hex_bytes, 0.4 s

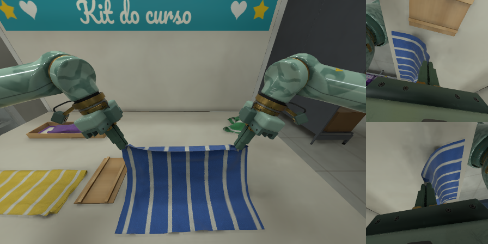R 172 255 285, -30 95 0, 0 0 -100, 2. L -182 250 281, 30 95 -1, 0 1 100, 2. Base. Head 0 32. Camera 1211, 0 52 85, 100 0 0

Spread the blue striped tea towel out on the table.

865536963800800800FFF866AD493F800800800FFF800800800800800
